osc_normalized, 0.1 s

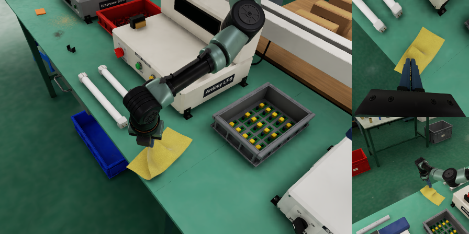R 469 -190 73, -30 -2 -95, 1 100 -3, 2. Camera 910 -89 696, -66 -5 -75, -12 99 5

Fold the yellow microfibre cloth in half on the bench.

[0.018, -0.021, -0.057, 0.029, -0.042, 0.012, 1.00]
